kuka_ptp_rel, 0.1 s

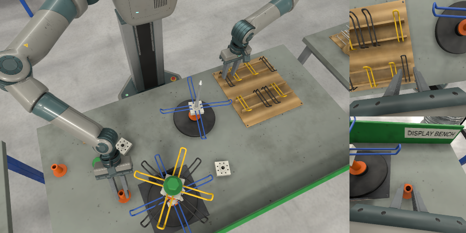R joints 91 46 -122 89 -127 45 -101, 764 -386 30, 53 -11 -84, -21 -98 0, 25. L joints 82 57 -98 133 -104 82 76, 437 267 74, 0 0 -100, -2 -100 0, 38. Torso joints 723. Base. Camera 975 -267 944, -43 20 -88, 40 92 1

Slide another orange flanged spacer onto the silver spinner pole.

R: GRIP(0.0)
L: PTP_REL {A1 -0.60, A2 0.28, A3 -0.23, A4 0.32, A5 -0.79, A6 -0.25, A7 0.18}
